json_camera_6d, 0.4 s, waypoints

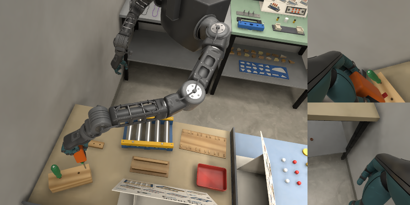R -203 -210 1607, 30 40 86, -78 63 -2, 23, tips 15 20 124, 15 73 126, 6 43 74, -10 40 66. L -304 189 974, -7 65 76, 97 -13 20, 36, tips 17 -20 125, 24 -71 126, 7 -70 126, -10 -43 56. Base. Camera 1211, 6 -63 -78
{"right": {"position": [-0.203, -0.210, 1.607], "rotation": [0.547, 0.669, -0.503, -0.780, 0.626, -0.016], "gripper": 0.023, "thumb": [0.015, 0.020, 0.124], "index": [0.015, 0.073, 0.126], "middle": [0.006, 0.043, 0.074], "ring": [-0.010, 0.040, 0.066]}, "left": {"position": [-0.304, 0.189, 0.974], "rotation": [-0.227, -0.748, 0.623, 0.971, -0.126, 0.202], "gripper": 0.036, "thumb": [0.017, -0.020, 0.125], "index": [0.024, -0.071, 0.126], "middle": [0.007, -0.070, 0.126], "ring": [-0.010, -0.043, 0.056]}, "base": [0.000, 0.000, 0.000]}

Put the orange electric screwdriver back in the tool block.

{"right": {"position": [-0.204, -0.210, 1.607], "rotation": [0.547, 0.670, -0.501, -0.780, 0.625, -0.015], "gripper": 0.023, "thumb": [0.015, 0.020, 0.124], "index": [0.015, 0.073, 0.126], "middle": [0.006, 0.043, 0.075], "ring": [-0.010, 0.040, 0.066]}, "left": {"position": [-0.304, 0.188, 0.974], "rotation": [-0.227, -0.748, 0.623, 0.971, -0.125, 0.204], "gripper": 0.021, "thumb": [0.020, -0.059, 0.111], "index": [0.022, -0.051, 0.120], "middle": [0.006, -0.051, 0.118], "ring": [-0.010, -0.043, 0.056]}, "base": [0.013, 0.013, -0.060]}
